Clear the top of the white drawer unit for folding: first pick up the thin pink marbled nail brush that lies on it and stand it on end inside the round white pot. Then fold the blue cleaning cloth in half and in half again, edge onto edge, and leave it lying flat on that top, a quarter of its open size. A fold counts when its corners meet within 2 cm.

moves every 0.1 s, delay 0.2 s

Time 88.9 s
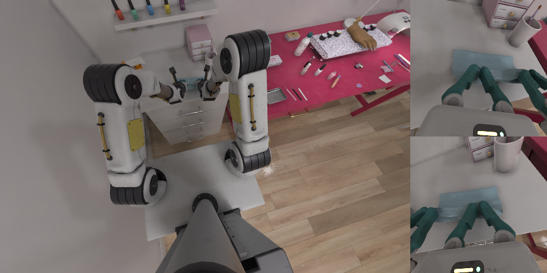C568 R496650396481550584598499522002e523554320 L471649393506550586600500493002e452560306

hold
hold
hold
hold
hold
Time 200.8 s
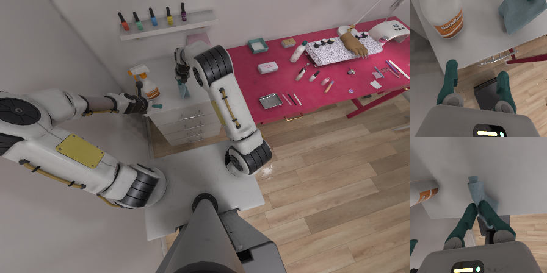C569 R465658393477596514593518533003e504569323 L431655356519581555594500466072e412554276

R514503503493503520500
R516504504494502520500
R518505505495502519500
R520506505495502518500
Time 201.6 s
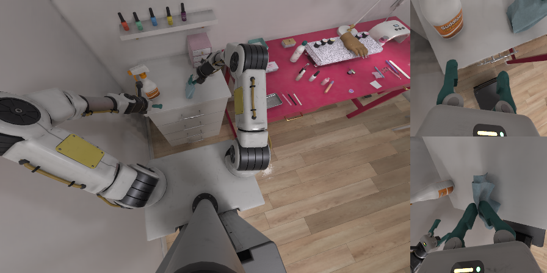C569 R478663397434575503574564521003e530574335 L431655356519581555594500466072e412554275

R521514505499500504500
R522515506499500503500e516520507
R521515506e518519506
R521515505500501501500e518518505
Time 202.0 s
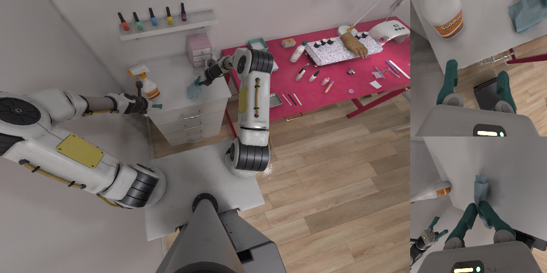C569 R486668399429570502569570519003e537581338 L431655356519581555594500466072e412554275

R519513504e512515503
R518512504e508514503
R516509503e506512502
R515507502e508510501
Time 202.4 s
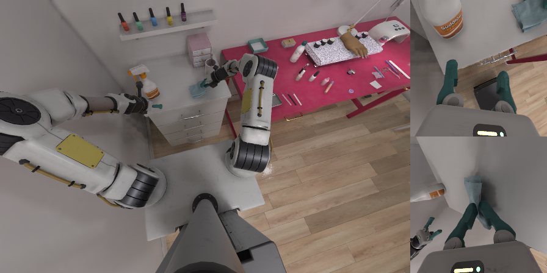C570 R496674399428569501568571520003e546588338 L433655352519581555595500468072e416554272

R512505502e509509500
R509502502e507507501
R504501501e504505500
hold
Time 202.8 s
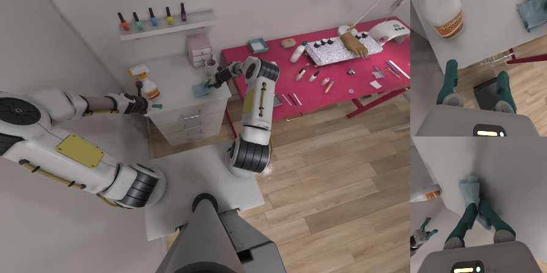C569 R500677404428569503569571518003e546591341 L430655357520581555594500465072e411554278

R500499499
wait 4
R499499499
hold
hold
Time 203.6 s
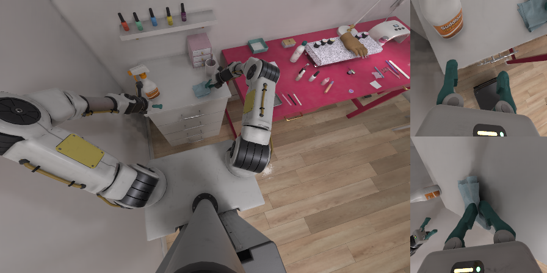C570 R503678401428569501568571520003e551593339 L433655352519581555595500468072e416554272

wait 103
L501500500501501500500
L507500505501503500500
L514501511500504500500
R500499499 L520501516500506500500
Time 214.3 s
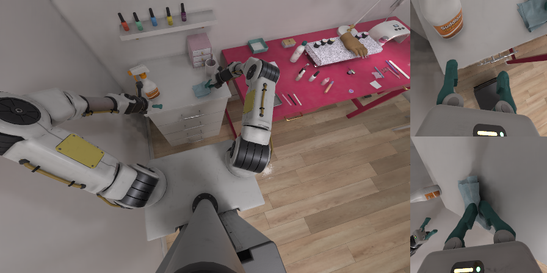C570 R503678401428569501568571520003e551593339 L433655352519581555595500467072e415554272

L523502519501507500500
L526503521501507499500
L529504523501508499500
L530505525501508500500
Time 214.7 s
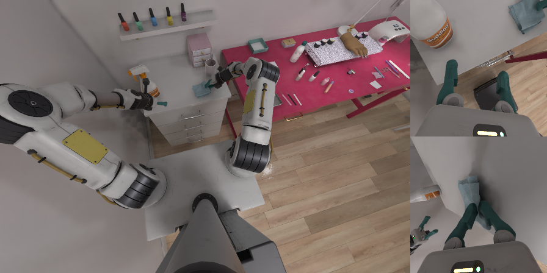C570 R502678401428569501568571520003e551593339 L441656359523581554592500460072e417556279

L530506526501508500500
L530508527501508500500
L529509526501508500500
L527510525501507500500
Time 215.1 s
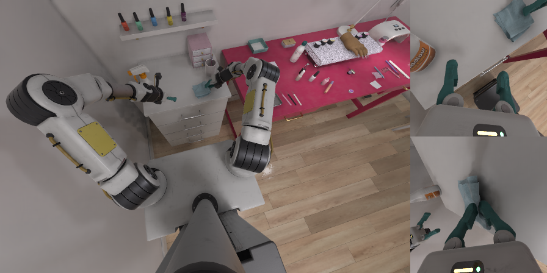C570 R503678401428569501568571520003e551592339 L453658369530580552587500450072e422561289

L525511524501506499500
L523511523501506499500
L520510522501505500500
L517509519501504500500
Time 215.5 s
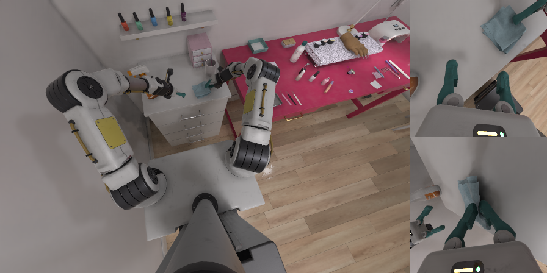C570 R502678401428569501568571520003e551592339 L464663380536580549581500441072e427569300

L514508515501503500500
L508505509
hold
L499498499501500500500
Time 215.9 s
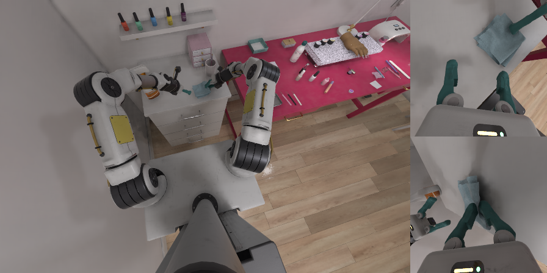C570 R502678401428569501568571520003e551592339 L471668389539580546577500436072e432576307

hold
hold
hold
hold
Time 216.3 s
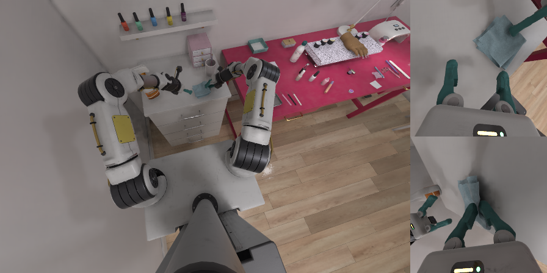C570 R502678401428569501568571520003e551592339 L472668389539579547577500436072e433577307

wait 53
L501500505500500500494
L502501511501499501486
L504501517501499502500
L505502519501499502479
L505502521501499502500e521514510
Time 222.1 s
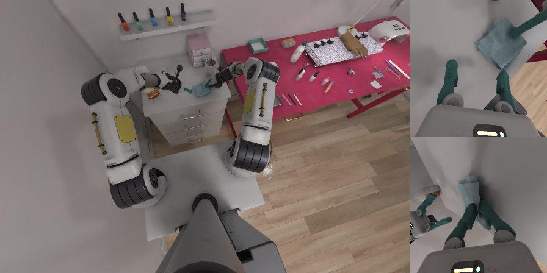C570 R502678401428569501568571520003e551592339 L472668392539579547577501436071e434579308

L504504521501499503493
L504504522501499503500
L503505522501499503494
L503506521502498502500
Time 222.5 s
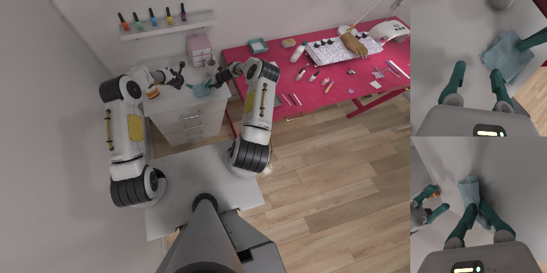C570 R502678401428569501568571520003e551592339 L474670401535580548577504437043e442584312

L503506519502498502497
L502506516501499502500
L502505513501499502500
L501503507
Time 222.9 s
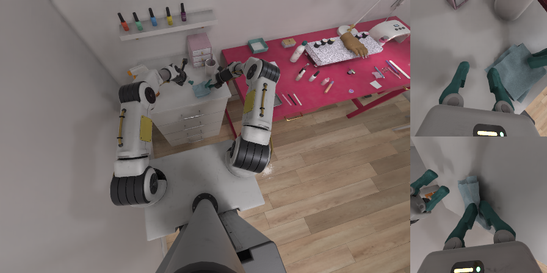C570 R502678401428569501568571520003e551592339 L476673410532581550578507438034e449593315

hold
hold
L499499499
hold
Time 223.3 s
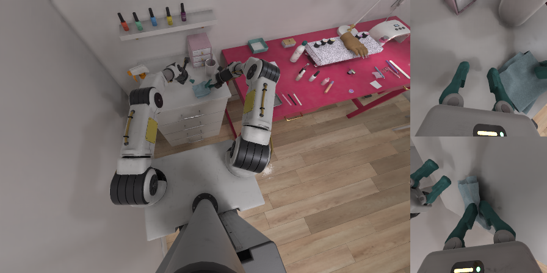C570 R502678401428569501568571520003e551592338 L476674414530581550579509439034e452599316

hold
hold
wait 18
L499502498
L499505497
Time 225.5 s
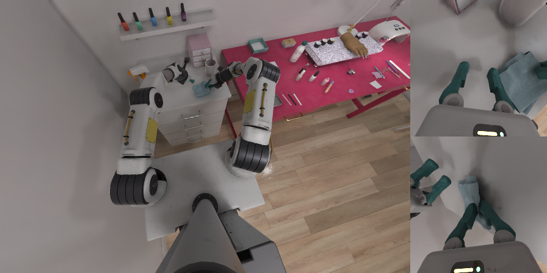C570 R502678401428569501568571520003e551592339 L476674414530581551579509439034e452599316

L499507497
L499507497
L499506497
L500505497
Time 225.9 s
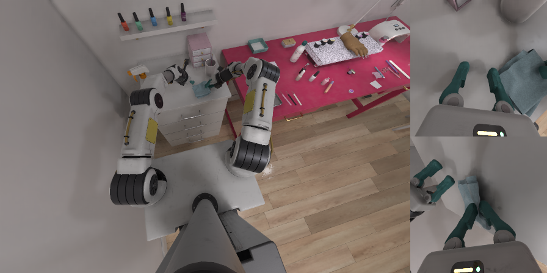C570 R502678401428569501568571520003e551592339 L476677413530581550579509439034e451601317

L500504498
L500502498
L500501498
hold
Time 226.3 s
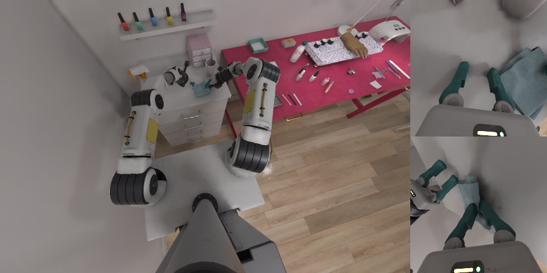C570 R502678401428569501568571520003e551592339 L476679413530581551579509439034e451602317

L499501498
hold
L498500497
L497500496
L497501496
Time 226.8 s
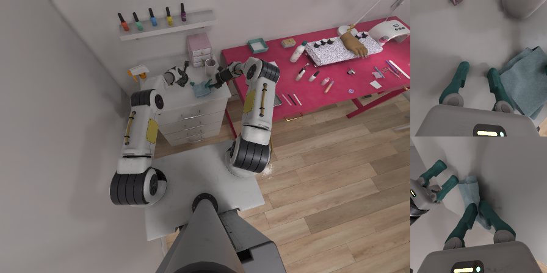C570 R502678401428569501568571520003e551593339 L476679413530581551579509439034e451602317

L497501496
L497501496
L496501497
hold
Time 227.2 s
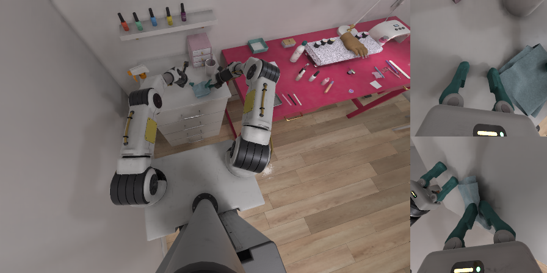C570 R502678401428569501568571520003e551592339 L475679412530581551579509439034e450601317

L497501498
hold
hold
hold
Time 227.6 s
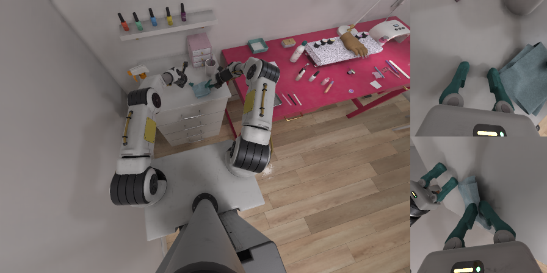C570 R502678401428569501568571520003e551593339 L474679412530581551579509439034e450600317

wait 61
R498497499500500500515
R497496498500500500511
R497495498
R498495498
hold
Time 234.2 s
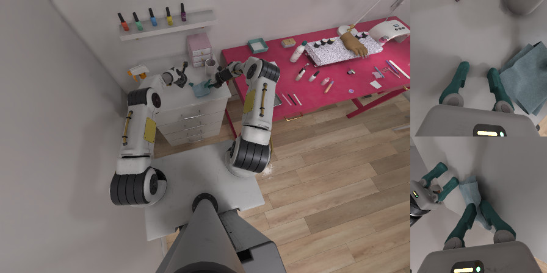C570 R502677401428569501568571520013e550592339 L474679412530581551579509439034e449600317

R501498500
R504498500
R507498501
R509497501
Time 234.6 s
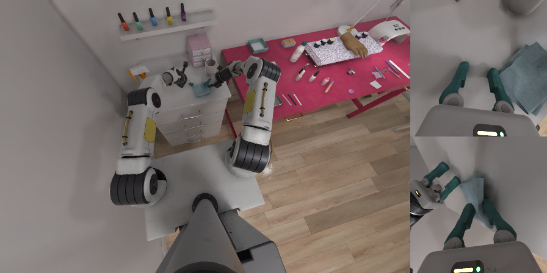C570 R502676401428569501568571520014e551591339 L474679412530581551579509439034e449600317

R510497502
R510496503
R511496503500500500505e507504499
R511495502501500499500e509503498
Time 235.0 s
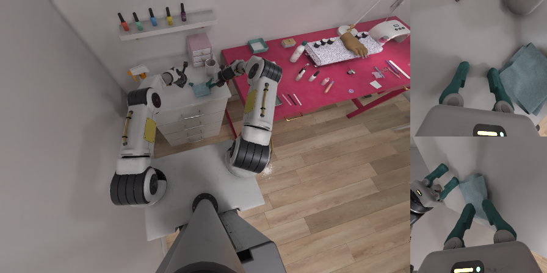C570 R506675402428569501568571520014e552591338 L474679412530581551579509439034e449600317

R510494501501500498507e509500497
R509492501502501497500 L499500498
R508490501502501496505
R508490499502501495500
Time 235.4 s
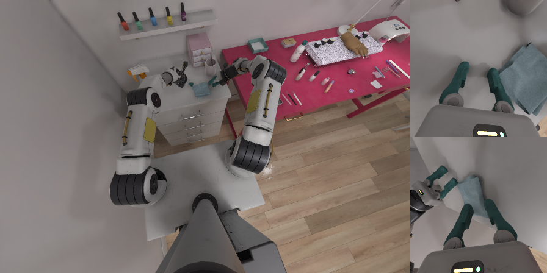C569 R509673406429570504570569518021e551592339 L473679416532581550577509437034e445600321

R507490499502501495504
R506491499503501495500
R504492498502500496500
R502494499
